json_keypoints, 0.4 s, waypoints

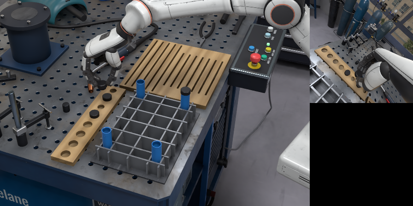R 772 332 149, 0 0 -100, 86 51 0, 23, tips 22 46 175, 34 92 178, 8 88 176, -15 61 79, -31 59 72. Base. Camera -189 1246 1129, 49 -60 -63, -78 -63 0
{"arm": {"points": [771.7, 331.9, 268.7, 753.4, 321.5, 148.6, 790.5, 343.2, 148.7], "thumb": [21.5, 45.6, 175.0], "index": [34.0, 92.0, 177.9], "middle": [8.0, 87.7, 175.9], "ring": [-14.7, 60.8, 79.1], "little": [-31.2, 59.4, 71.8]}, "base": [0.0, 0.0, 0.000]}

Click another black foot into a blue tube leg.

{"arm": {"points": [634.9, 375.8, 285.1, 622.0, 368.4, 165.1, 646.6, 382.9, 165.0], "thumb": [25.0, 67.8, 167.9], "index": [31.4, 76.0, 172.9], "middle": [7.9, 79.9, 172.8], "ring": [-15.1, 61.3, 78.8], "little": [-30.4, 59.3, 71.8]}, "base": [-0.2, -0.1, 0.000]}
